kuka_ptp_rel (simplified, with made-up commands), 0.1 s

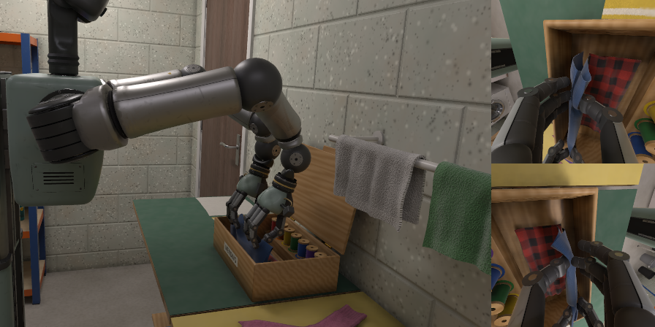R joints 109 14 -124 83 -68 41 -25, 519 -95 117, -32 7 -94, -95 -2 32, 0, tips 0 -11 145, 23 16 147, 0 4 139, -23 17 147. L joints 108 10 -123 80 -67 41 -22, 519 60 110, -32 -7 -94, 95 -2 -32, 1, tips 0 10 145, 23 -14 146, 0 -8 146, -23 -14 146. Torso joints 724. Base. Camera 123 -1052 527, 33 92 -20, 94 -33 6

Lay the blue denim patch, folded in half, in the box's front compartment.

R: PTP_REL {A1 -0.59, A2 -0.64, A3 -0.53, A4 -1.40, A5 0.32, A6 -0.02, A7 -0.64}
L: PTP_REL {A1 -0.50, A2 -0.51, A3 -0.46, A4 -1.17, A5 0.27, A6 -0.05, A7 -0.52}
L: GRIP(0.0)
